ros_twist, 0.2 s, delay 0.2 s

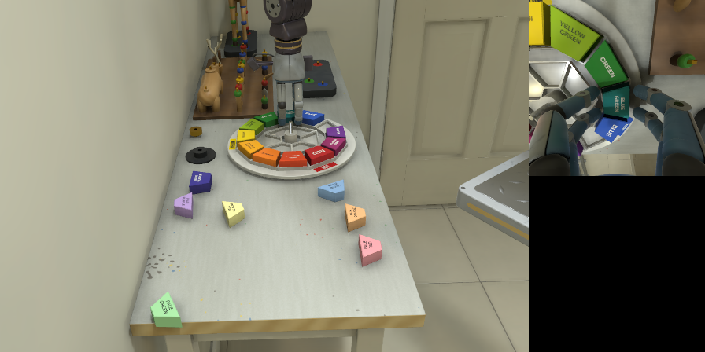R 889 49 35, 0 0 -100, 83 -56 0, 48, tips 18 -32 146, 18 32 146, -18 32 146, -18 -32 146. Base. Camera 14 685 550, 71 -45 -54, -56 -83 -5

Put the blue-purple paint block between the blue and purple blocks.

twist: {linear: {x: -0.003, y: 0.003, z: 0.099}, angular: {x: 0.00, y: 0.00, z: 0.00}}
gripper: {position: 0.070}
thumb: {thumb_x: 0.000, thumb_y: -0.019, thumb_z: 0.000}
index: {index_x: 0.000, index_y: 0.018, index_z: 0.000}
middle: {middle_x: 0.000, middle_y: 0.018, middle_z: 0.000}
ring: {ring_x: 0.000, ring_y: -0.018, ring_z: 0.000}
cmd_vel: {linear: {x: 0.000, y: 0.000}, angular: {z: 0.00}}
